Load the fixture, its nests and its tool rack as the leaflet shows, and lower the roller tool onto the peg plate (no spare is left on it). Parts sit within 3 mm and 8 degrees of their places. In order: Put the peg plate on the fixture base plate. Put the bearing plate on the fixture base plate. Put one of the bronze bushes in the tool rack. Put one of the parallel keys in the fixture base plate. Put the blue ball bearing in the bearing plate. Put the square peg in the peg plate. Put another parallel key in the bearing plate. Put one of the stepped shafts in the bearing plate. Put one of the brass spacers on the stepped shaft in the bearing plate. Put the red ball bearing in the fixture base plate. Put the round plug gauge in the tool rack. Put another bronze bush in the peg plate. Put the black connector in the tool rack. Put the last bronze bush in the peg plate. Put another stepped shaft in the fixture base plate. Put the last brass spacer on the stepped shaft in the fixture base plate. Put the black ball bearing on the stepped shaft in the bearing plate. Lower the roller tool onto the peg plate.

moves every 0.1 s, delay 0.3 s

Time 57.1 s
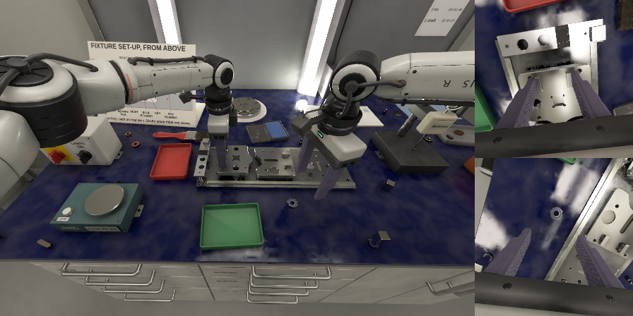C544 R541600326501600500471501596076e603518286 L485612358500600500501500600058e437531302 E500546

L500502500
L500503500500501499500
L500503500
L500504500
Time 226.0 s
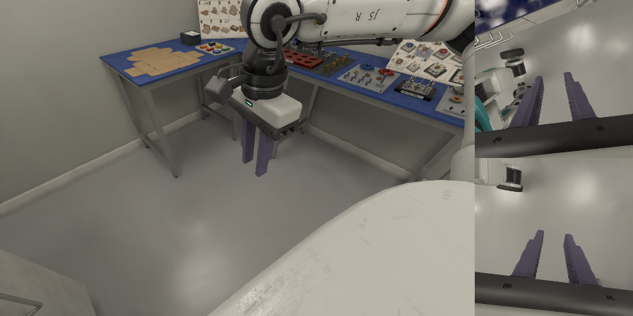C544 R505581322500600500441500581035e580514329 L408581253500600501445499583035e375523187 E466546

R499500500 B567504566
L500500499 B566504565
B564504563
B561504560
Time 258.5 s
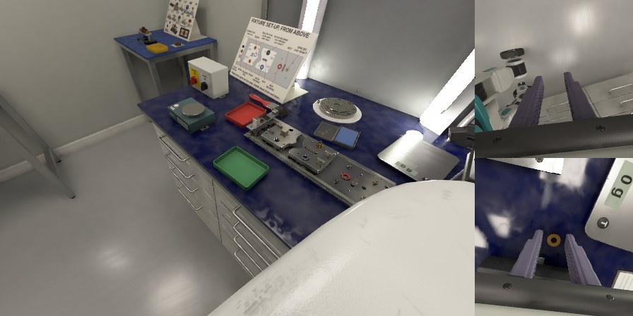C544 R632619323499600500570501572038e626544248 L409580253500600501445499583035e375522187 E466546

R500500500500501500495
hold
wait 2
R500500500500499500495
hold
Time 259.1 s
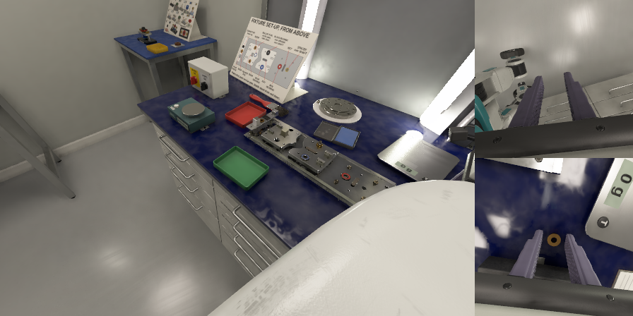C544 R632619323499600500570501571038e626543248 L409580253500600501445499583035e375522187 E466546

R500500500500500500495
hold
R500500500500500500495
hold
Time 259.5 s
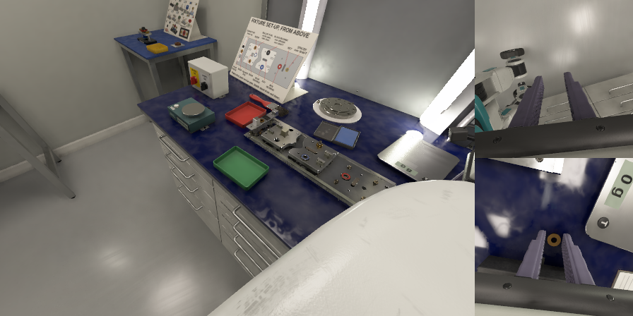C544 R632619323499600500570501572028e626543248 L409580253500600501445499583035e375522187 E466546

hold
hold
R500499500500500500495
hold
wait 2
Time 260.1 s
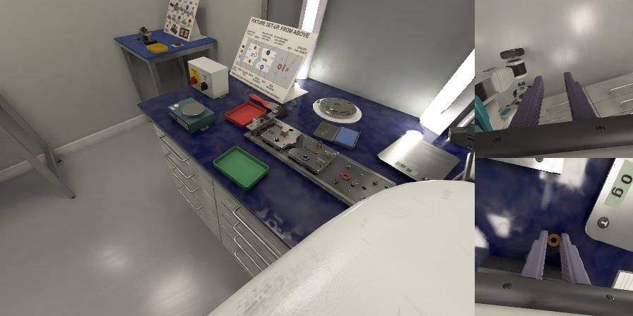C544 R632619323499600500570501572021e626543248 L409580253500600501445499583035e375522187 E466546

R499495500
R498488501
R499480501
R498473501e500495500
R495468505500502500500e501495504
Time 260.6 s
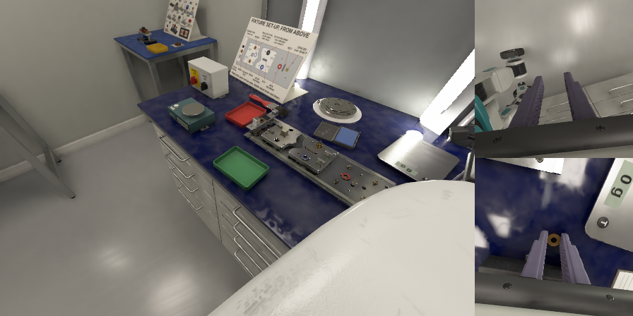C544 R632618323499600500570501572021e626543248 L409580253500600501445499583035e375522187 E466546

R490467511500504500500e502493511
R480476518499508500500
R472488525500511500500
R469496528500512500500
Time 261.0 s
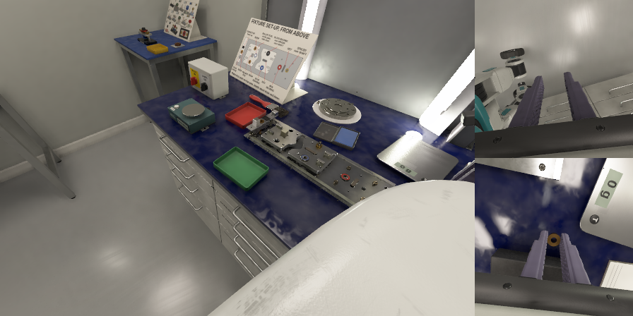C544 R630607324499600500571500571021e626541249 L409580253500600501445499583035e375522187 E466546

R468497528500513501500e501501531
R467497527500514501500e500502531
R468496526500515500500e498500531
R470497525500516500500e497499530
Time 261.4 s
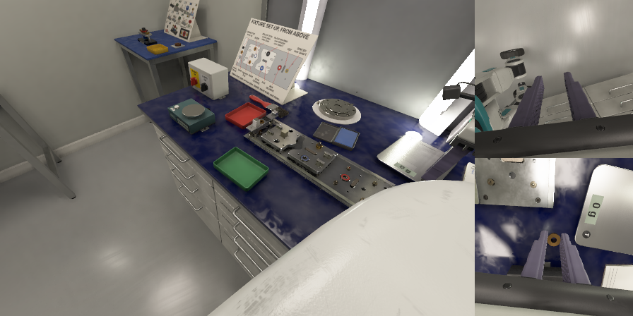C544 R619601334500600500580501559021e627539259 L409581253500600500445499583035e375523187 E466546

R472497524501516501500e496499529
R474499523501516501500
R475499523500516500500
R474499523500516500500
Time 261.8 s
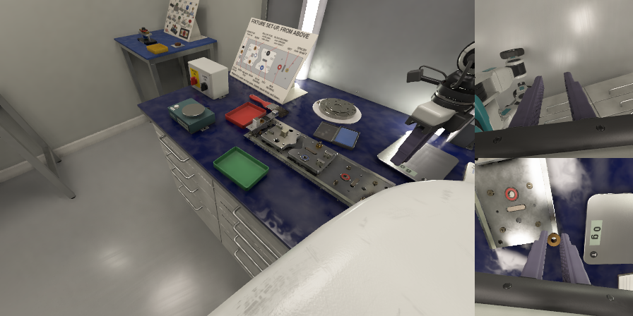C544 R605599345499600499592501540021e626538274 L409580253500600501445499583035e375522187 E466546

R474499523501515500500
R474499522501515500500
R474498522500516500500
R475498523500516500500
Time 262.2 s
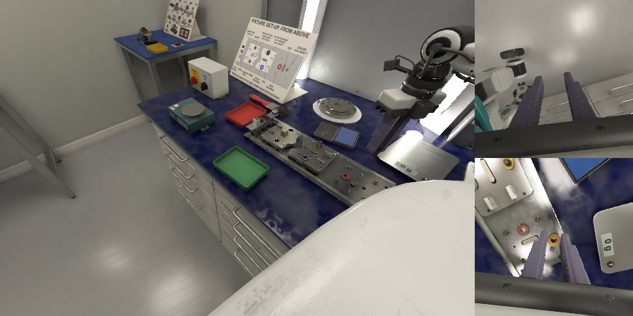C544 R593597355499600500599501516021e623537287 L409580253500600501445499583035e375522187 E466546

R476499522500516500500
R476499522501516500500
R475499522501516500500
R475500522500516500500
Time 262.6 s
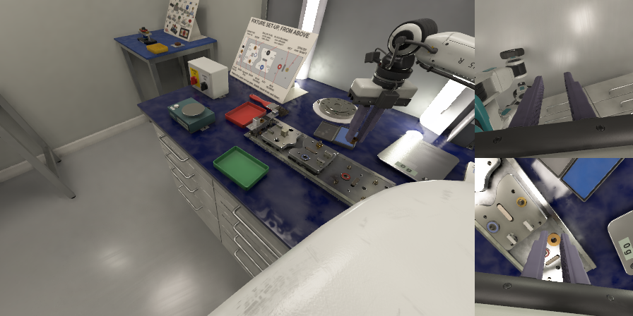C544 R582597365499600500600501492021e617537299 L409580253500600501445499583035e375522187 E466546

R475501522500515500500
R474500523501515500500
R474498523501516500500e477497523
R474498522500516500500e476496522 Le501497500
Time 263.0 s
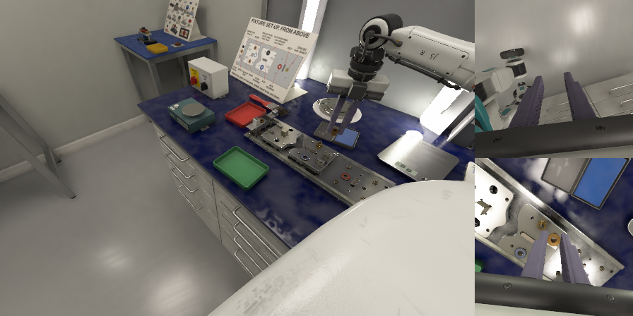C544 R571597375499600500594501467021e609537311 L409580253500600501445499583035e375522187 E466546

R474500522501516500500
R475500523501516500500
R476503523500515500500
R479510520500511500500
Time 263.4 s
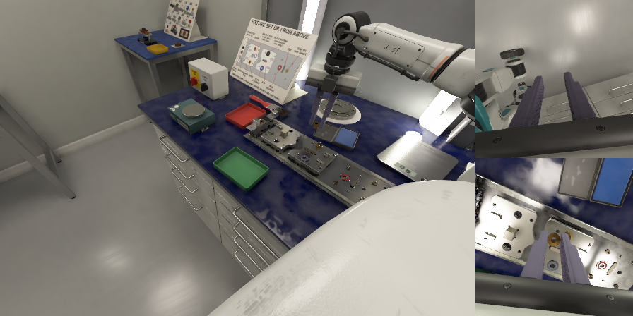C544 R559597384499600500584501445021e599537321 L409580253500600501445499583035e375522187 E466546

R484517515501506500500
R490517510
R495513505
R498506502
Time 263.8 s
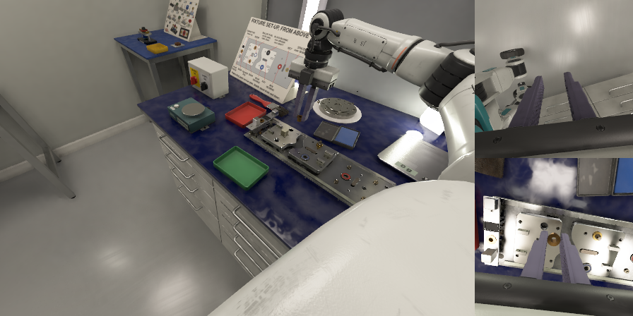C544 R548598394499600500570501429021e586537330 L409580253500600501445499583035e375521187 E466546

R499502500
R500500500
hold
hold
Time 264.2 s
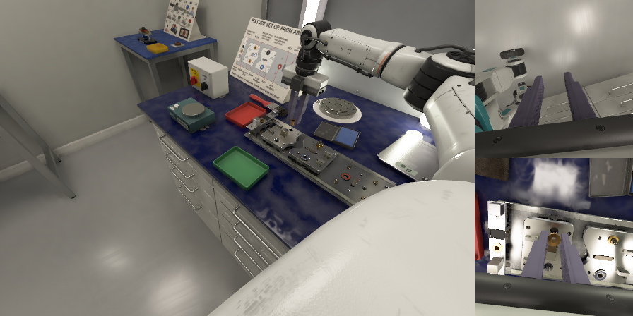C544 R545604397499600501569501427021e583538331 L409580253500600501445499583035e375521187 E466546

hold
R500501500
R500502500
R500504500
R500506500
R500508500
R501508500
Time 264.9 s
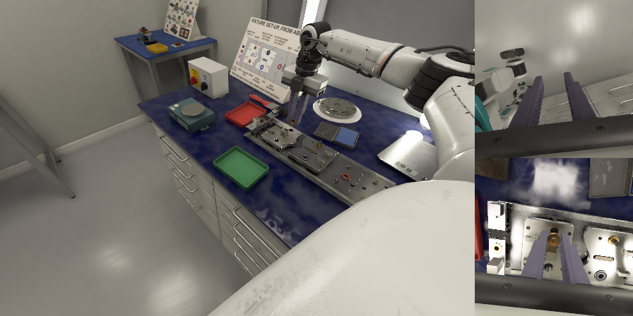C544 R545604397499600501569501427021e583538331 L409580253500600501445499583035e375521187 E466546

R500508500
R499507500
R499505500
R500503500
